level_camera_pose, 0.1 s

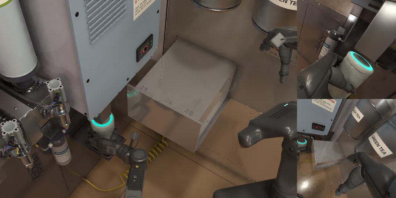R 342 669 641, 0 100 0, -21 0 98, 96, tips 15 -12 123, 21 106 124, 4 106 125, -13 107 122, -28 104 102. L -154 1253 798, -27 33 91, 96 14 23, 86, tips 14 6 125, 20 -98 126, 4 -92 127, -12 -90 121, -27 -92 108. Camera 1804, 2 79 61, 100 -3 0
R586667410500600500479500598096t500500500i500500500m500500500r500500500l500500500 L461813450473533591596514523086t500500500i500500500m500500500r500500500l500500500

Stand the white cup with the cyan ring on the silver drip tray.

L461813449473533591596514523071t504469502i500506501m501516498l500500501
